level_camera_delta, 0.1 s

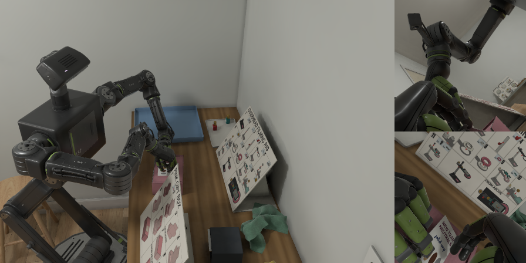R -110 1030 1246, -3 100 -1, 99 3 15, 11, tips 15 34 124, 24 60 125, 6 60 125, -10 40 66, -22 39 59. L -135 1048 1296, 12 46 -88, 15 87 48, 0, tips 16 -39 124, 24 -51 125, 6 -49 126, -10 -43 56, -22 -42 50. Base. Camera 1142, 1 56 83, 100 -3 0

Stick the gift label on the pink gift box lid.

R500500500t500500500i500500500m501501500r500500500l500500500 L498500500501497500500t502491497i498504498m500504498r500500500l501500500 B500500500
